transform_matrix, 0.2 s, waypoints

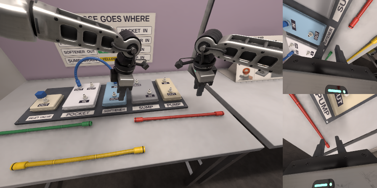R 507 -254 977, 11 -22 -97, 99 -9 13, 35. L 475 88 980, 8 25 -97, -94 -29 -15, 35. Base. Head 0 39. Camera 126 0 1264, 78 0 -63, 0 -100 0
right matrix: 0.119 0.987 0.111 0.507 0.972 -0.092 -0.217 -0.254 -0.204 0.134 -0.970 0.977; gripper: 0.035
left matrix: 0.317 -0.945 0.079 0.475 -0.925 -0.290 0.247 0.088 -0.211 -0.152 -0.966 0.980; gripper: 0.035
base: 0.000 0.000 0.000
head: -0.001 0.682

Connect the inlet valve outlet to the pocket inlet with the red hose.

right matrix: 0.043 0.996 0.080 0.493 0.938 -0.013 -0.345 -0.298 -0.343 0.090 -0.935 0.959
left matrix: 0.230 -0.973 0.020 0.457 -0.911 -0.208 0.355 0.055 -0.341 -0.100 -0.935 0.961
head: -0.004 0.679
